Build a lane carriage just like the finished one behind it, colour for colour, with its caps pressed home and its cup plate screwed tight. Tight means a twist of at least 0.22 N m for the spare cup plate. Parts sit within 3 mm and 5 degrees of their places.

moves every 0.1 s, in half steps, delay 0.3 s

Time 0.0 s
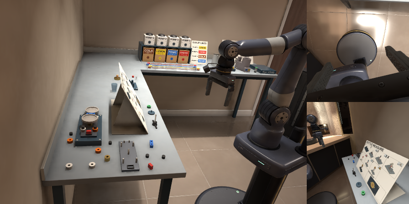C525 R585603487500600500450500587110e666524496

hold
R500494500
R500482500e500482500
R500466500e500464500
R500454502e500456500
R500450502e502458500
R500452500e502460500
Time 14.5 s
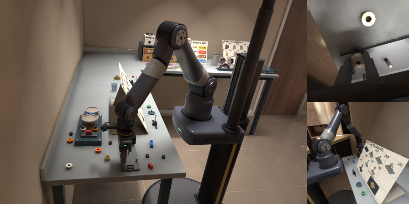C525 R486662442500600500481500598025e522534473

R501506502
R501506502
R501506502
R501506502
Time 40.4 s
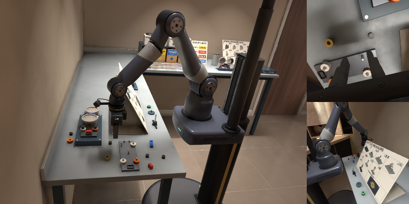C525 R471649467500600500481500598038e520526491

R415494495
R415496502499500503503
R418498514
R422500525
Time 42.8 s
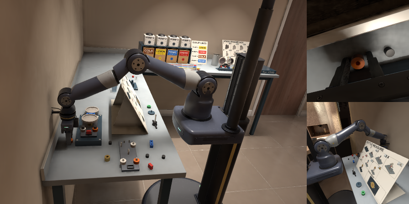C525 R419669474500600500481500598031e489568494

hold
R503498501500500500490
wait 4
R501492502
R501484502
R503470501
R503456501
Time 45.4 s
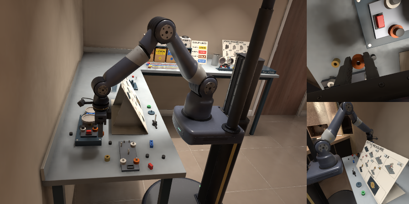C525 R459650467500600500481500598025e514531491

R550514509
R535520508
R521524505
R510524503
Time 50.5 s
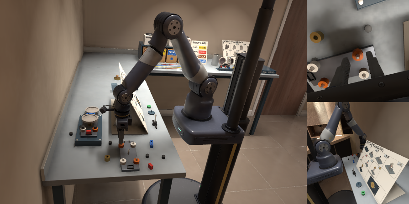C525 R479658470500600500481500598036e519527490

R452506526
R465520520
R481534511
R491538505
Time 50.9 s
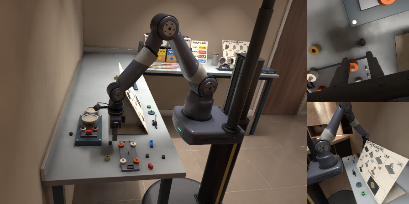C525 R470658475500600500481500598036e515529493

R499534503
R503526501
R502518499499500503500
R501512502
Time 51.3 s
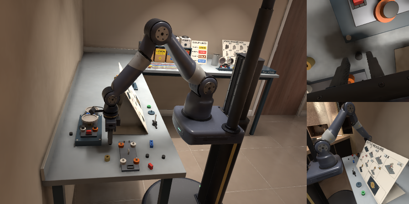C525 R466665477501600500481500598036e509535493

R501508502
hold
hold
R503498501500500500473
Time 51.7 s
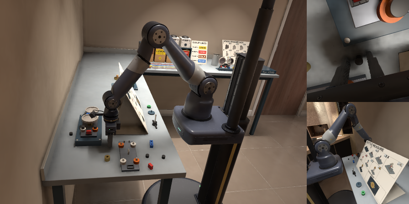C525 R466669477500600500481500598036e507538492

hold
hold
hold
hold
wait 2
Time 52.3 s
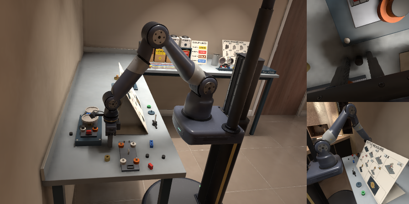C525 R466669477500600500481500598036e507538492

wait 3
R501492502
R501482502
R503470501
R504458500
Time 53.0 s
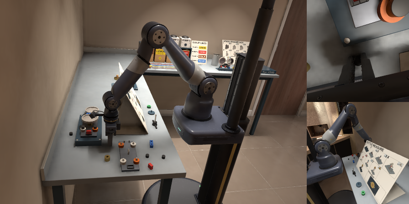C525 R466669477500600500481500598015e507538492

R511448496
R522444492
R537460484
R549484477
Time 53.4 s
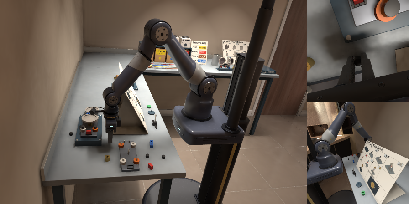C525 R466663477500600500481500598015e510534493

R549498477
R542504482
R527510488
R517516494
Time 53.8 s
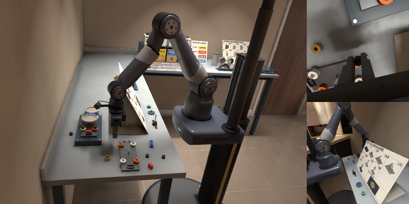C525 R473655473499600500481500598015e518527493

R508514499
R504510500
hold
hold
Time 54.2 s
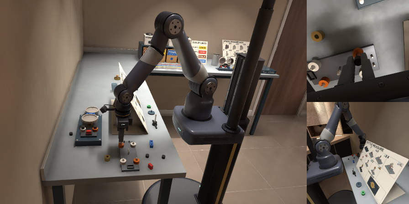C525 R479657470500600500481500598015e519527490

hold
R501500502
hold
R499502503
R499504503
R501504502
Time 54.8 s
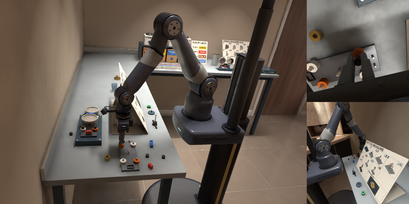C525 R480659470500600500481500598015e519527489

R503502503
R503502503
R501504502
R501504502
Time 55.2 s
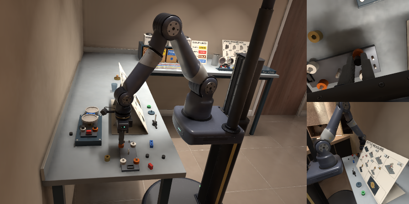C525 R480660470500600500481500598015e518528489

R501502502
R501502502
R500504500
hold
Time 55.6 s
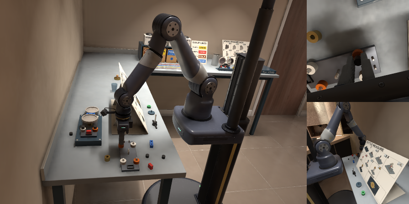C525 R480661470500600500481500598015e517529489

R503502501
R503502501
R501504502
hold
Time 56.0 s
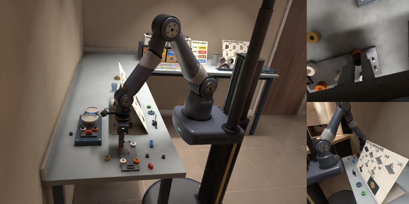C525 R480662470500600500481500598015e517529489

R501504502
R501506502
R501508502
R501510502
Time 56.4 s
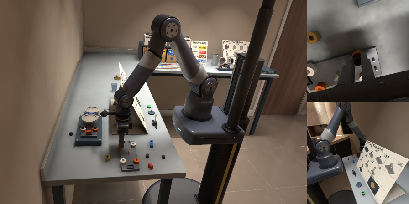C525 R480662470500600500481500598015e517530488

hold
hold
hold
R501506502
R501504502
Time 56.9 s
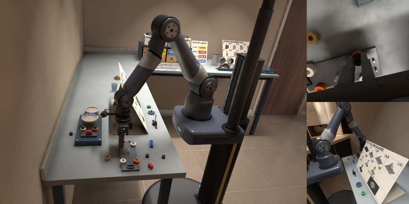C525 R480663470500600500481500598015e516530488

R501500502
R501498502
hold
R501496502
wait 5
R501498502
hold
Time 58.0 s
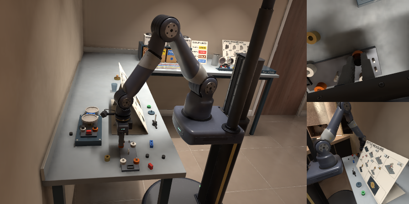C525 R480663470500600500481500598015e516530488

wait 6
R501498502500500500517
hold
hold
hold
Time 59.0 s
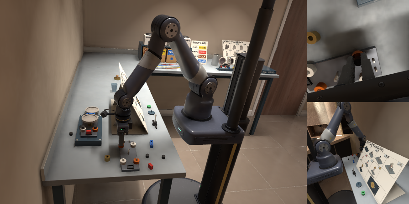C525 R480663470500600500481500598015e516530488

hold
R503494501
R503486501
R503476501
R501472502
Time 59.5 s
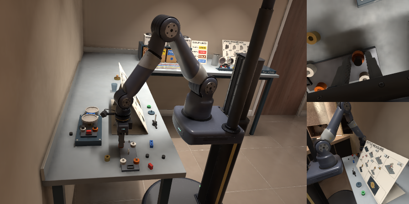C525 R480663470500600500481500598032e516530488

R501476502
R501482502
hold
hold
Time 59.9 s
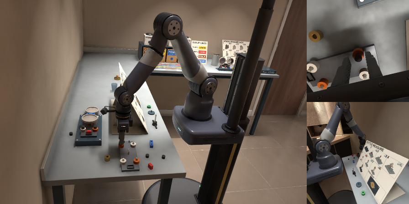C525 R480658470500600500481500598032e519527490

hold
R503498501
R501498502
R494494500
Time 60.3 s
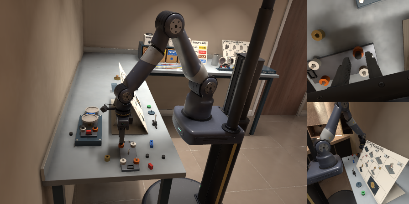C525 R480656470500600500481500598032e520526490

R482488498
R466480496
R451476495
R434474495
R421476495
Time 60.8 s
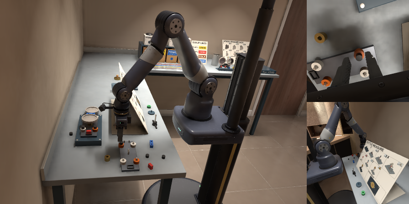C525 R477654470500600500481500598032e520526491

R414480498
R413488501
R411490501
R412492505
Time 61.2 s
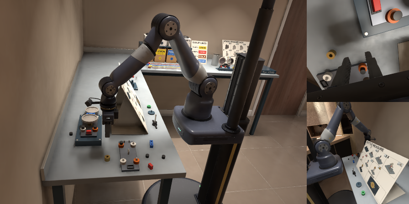C525 R462649468500600500481500598032e516529492

R412492509
R415494519
R421496534
R428498553
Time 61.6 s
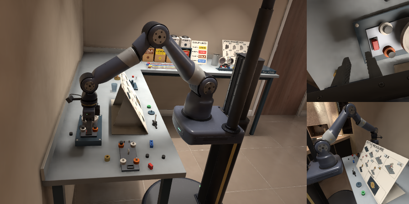C525 R444648469500600500481500598032e507538492

R436500564
R444508568
R456528559
R468546546
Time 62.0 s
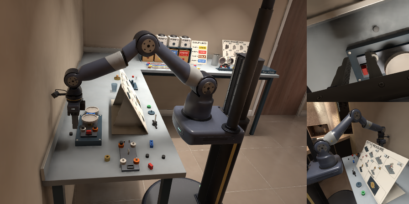C525 R424647477500600500481500598032e498548496

R484556525
R496558508
R501552502
R501544502
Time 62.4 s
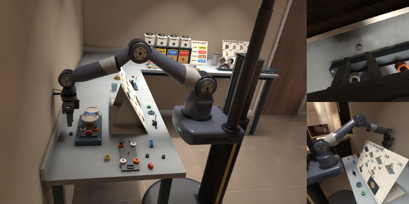C525 R415654489500600500481500598032e491558502

R503536501
R502524499
R502516499
R503508501
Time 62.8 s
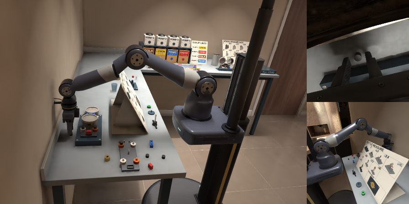C525 R415666489500600500481500598032e489566502

R503502501
hold
R501498502500500500468
hold
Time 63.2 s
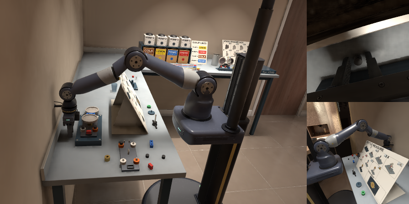C525 R415669489500600500481500598032e488568502

hold
hold
hold
hold
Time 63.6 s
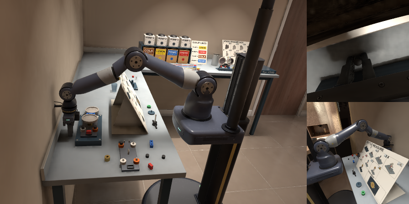C525 R415669489500600500481500598015e488568502

R502494499
R502484499
R503470501
R501458502
R501446502
R502434499
